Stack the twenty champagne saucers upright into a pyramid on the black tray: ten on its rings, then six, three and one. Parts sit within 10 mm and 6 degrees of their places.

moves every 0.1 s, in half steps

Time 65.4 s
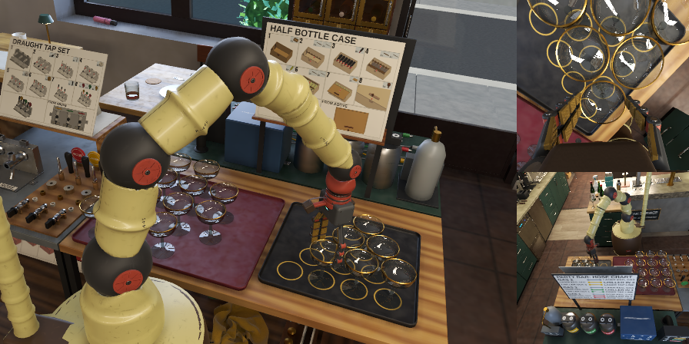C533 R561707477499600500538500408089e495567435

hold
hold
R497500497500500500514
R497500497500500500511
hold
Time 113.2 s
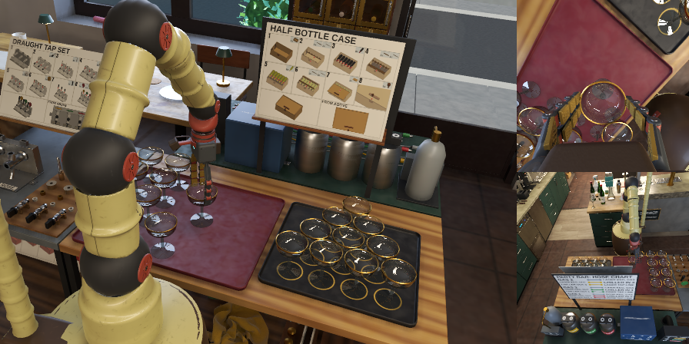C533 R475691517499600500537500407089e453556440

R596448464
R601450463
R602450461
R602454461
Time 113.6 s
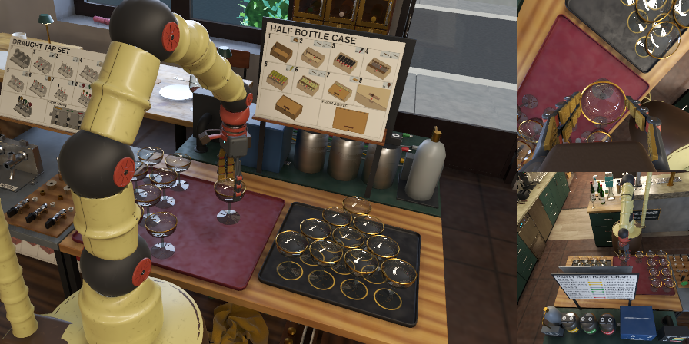C533 R496681510499600500537500407089e457553433

R602456461
R603460460
R605464458
R605468458
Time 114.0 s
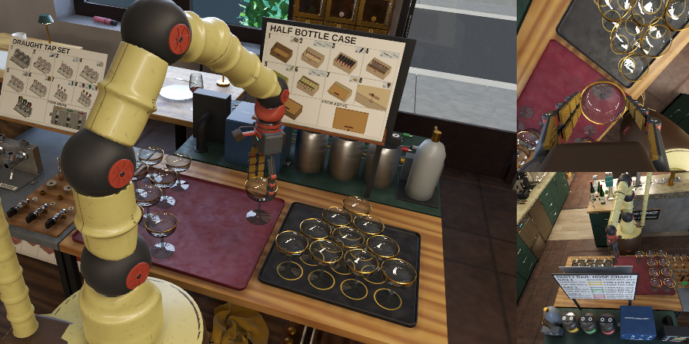C533 R515674503499600500536501407089e463552429

R606472457
R608480455
R608486455
R606490454
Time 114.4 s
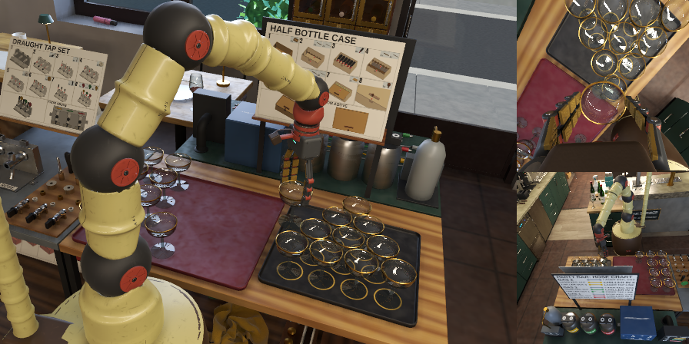C533 R540670494498600500537501407089e471553429

R606494454
R606496454
R603498454
R603500454
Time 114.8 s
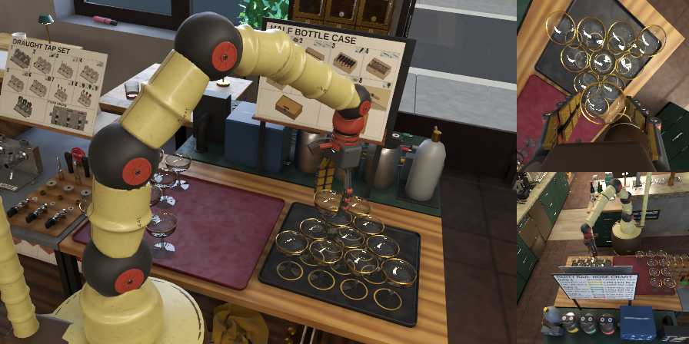C533 R560670486498600500537501407089e483557430

R603502454
R599504456
R595504457
R586504460
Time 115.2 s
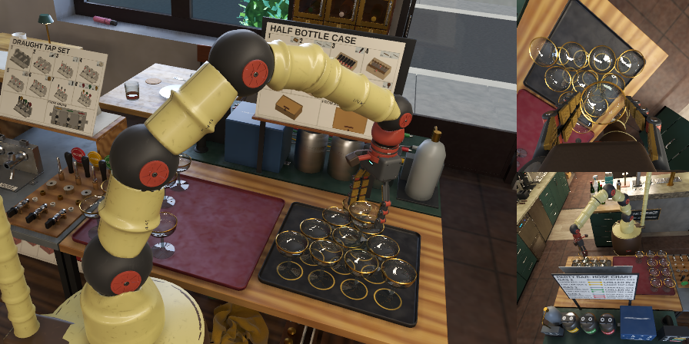C533 R584672476498600500536501407089e496563431

R578506464
R563506471
R546504477
R524500487
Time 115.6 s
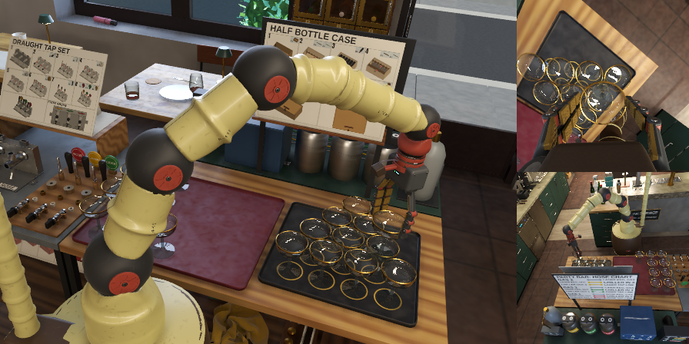C533 R597674470499600500536500407089e506568431

hold
hold
hold
hold
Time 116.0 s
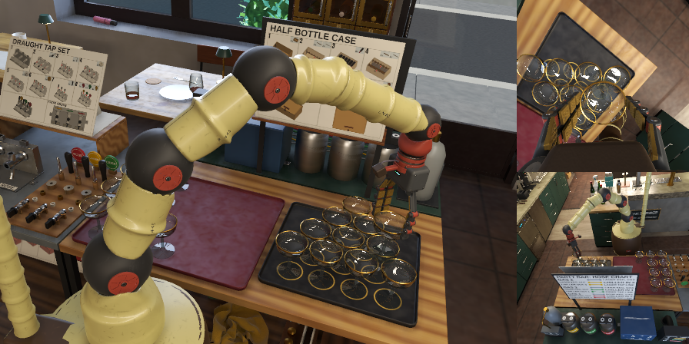C533 R597674470500600500537500407089e506569430

hold
hold
R496494499
hold
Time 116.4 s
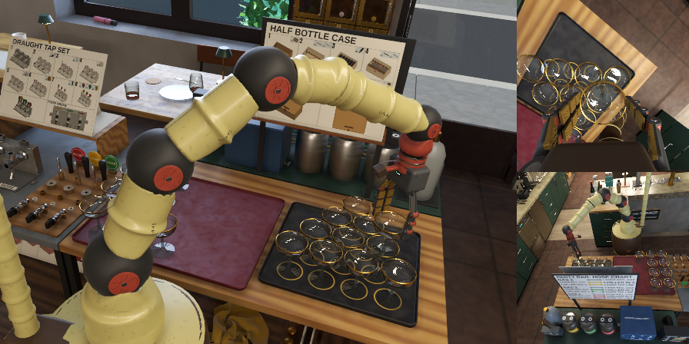C533 R597674470499600500536500407089e506569430

hold
hold
hold
R499506501
R499516504
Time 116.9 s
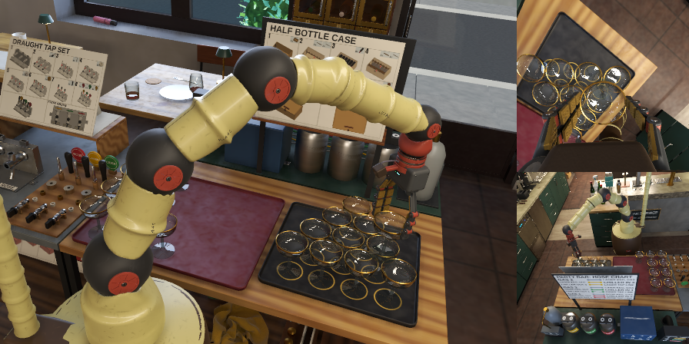C533 R597674470499600500537500407089e506569431

R497520506
R497514503
R497508500
R497502497
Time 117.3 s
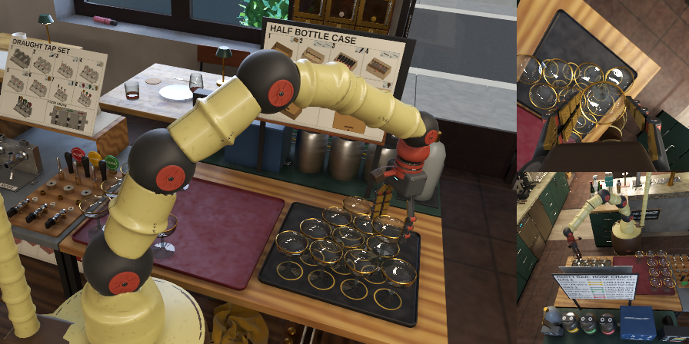C533 R597679472499600500537500407089e508570432

hold
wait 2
R497498500500500500514
R496498499500500500511
hold
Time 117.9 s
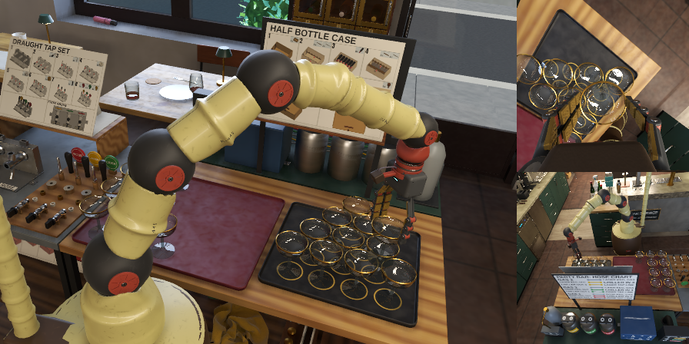C533 R597679472500600500536500407089e508571432

hold
hold
hold
hold
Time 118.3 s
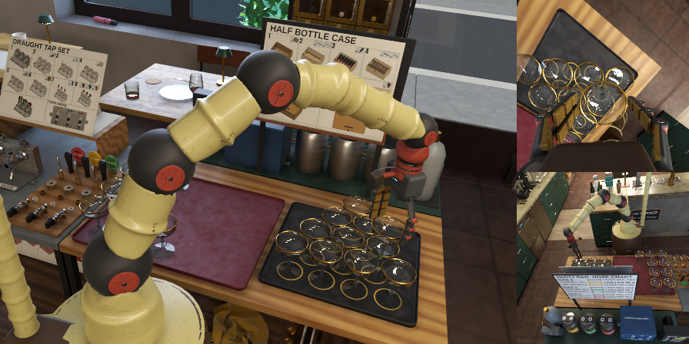C533 R597679472499600500537500407100e508571432

hold
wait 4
R478480491
R457466482500500500510
R436462478
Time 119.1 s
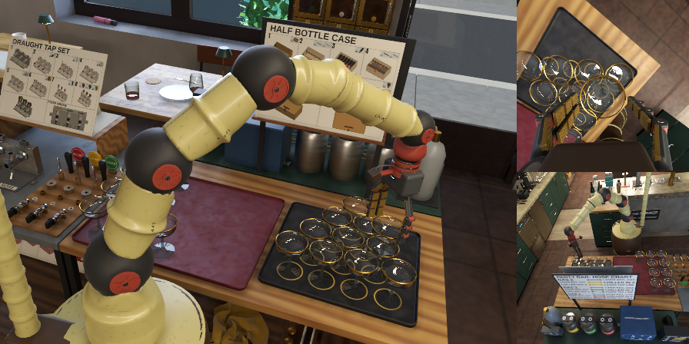C533 R593676470499600500537500407100e504567430

R422474484500502500500
R411488496
R401500506499500501500
R394508513
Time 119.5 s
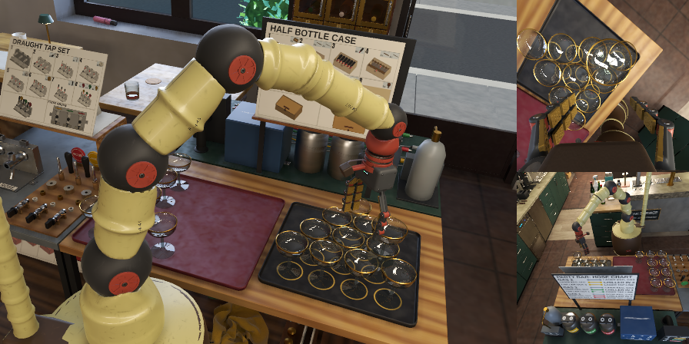C533 R575673469500600500536500407111e490559426

R390514518
R387514521
R388516523
R389518525
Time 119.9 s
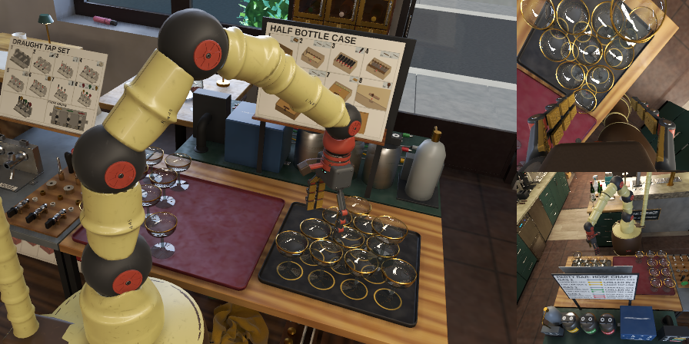C533 R552677473500600499536499407110e476554424

R389520525
R390520526
R390522526501498501500
R390522526
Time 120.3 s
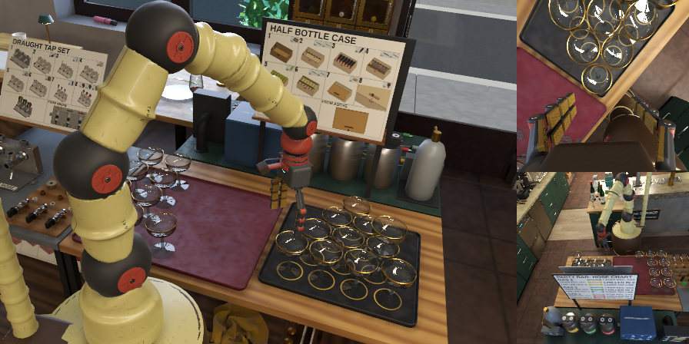C533 R529682479501600499536499407110e465552422

R388522526
R388520526
R389520525
R390520526
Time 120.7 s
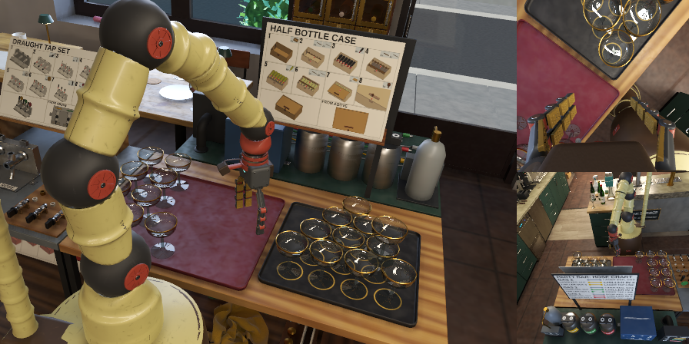C533 R508687483501600499537498407110e456551420

R390522526
R390520526
R392520525
R393520523
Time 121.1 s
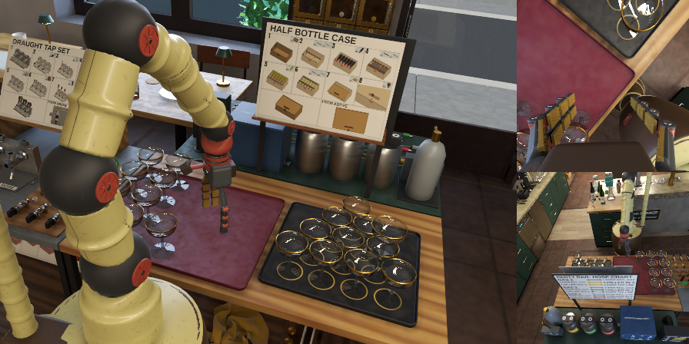C533 R485692489502600498537498407110e451551420

R395520525
R398520525
R400518522
R407516520
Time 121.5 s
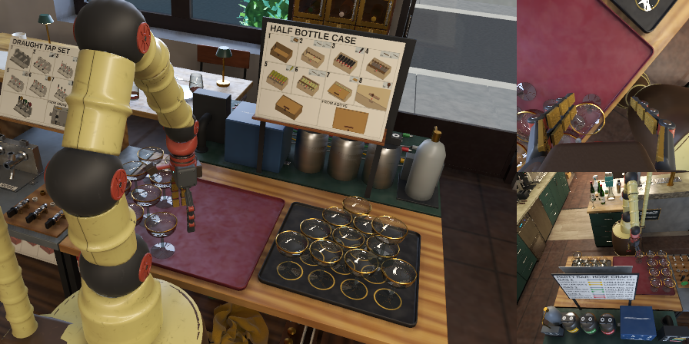C533 R460697494502600498537498407110e447552423

R417514518
R433512516
R449508513
R473502508
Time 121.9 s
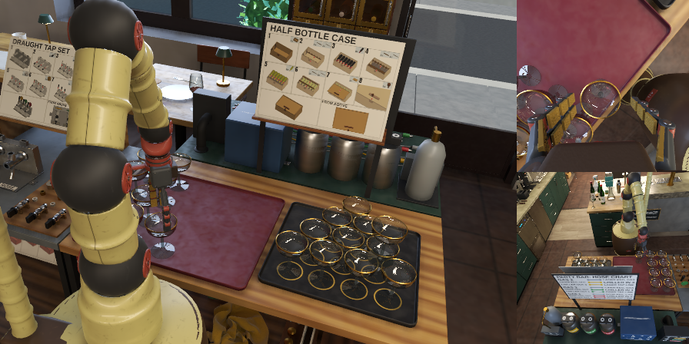C533 R445700497502600499537498407110e444553428

R493498502
hold
hold
hold
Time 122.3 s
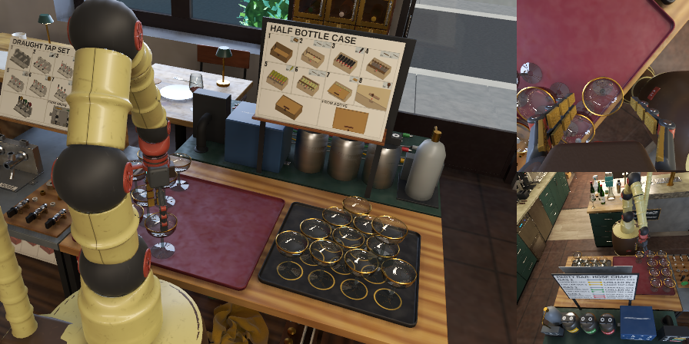C533 R444701497501600499537499407110e444553428

hold
R503498500
R506498500
hold
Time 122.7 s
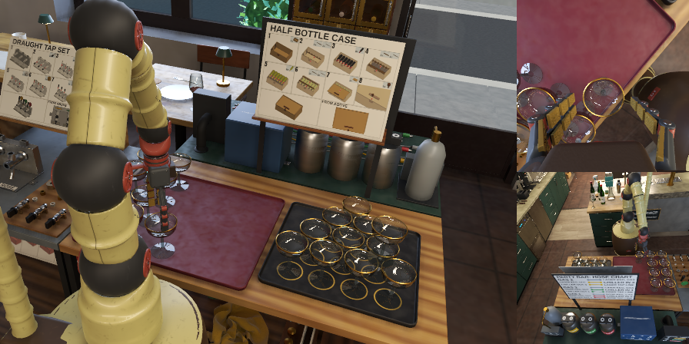C533 R445701498500600499537499407110e444554428

hold
hold
R503512497
R504526496500500500490
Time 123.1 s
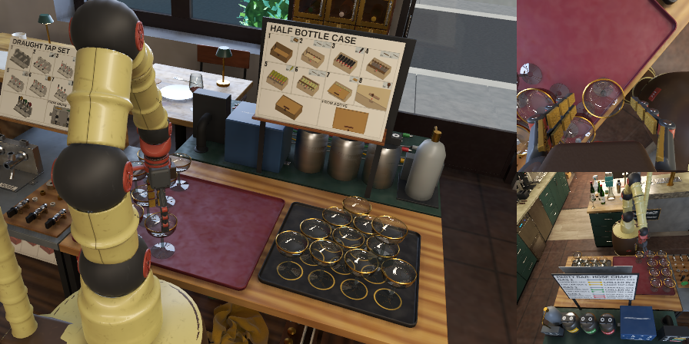C533 R445703498500600499537499407110e444554429

R504528496
R503518497501500501479
R503508497
R501504496
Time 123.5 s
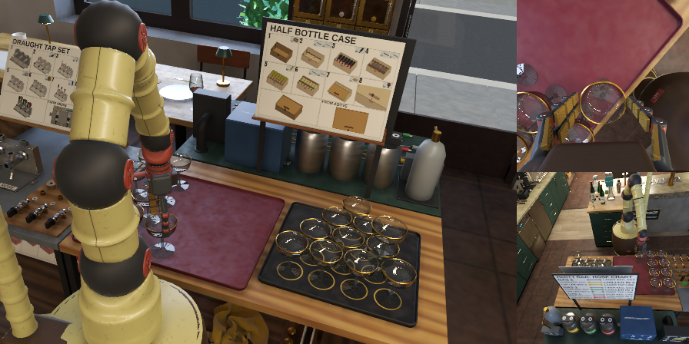C533 R445707498500600499537499407094e444556432

hold
hold
R501498499500500500494
hold
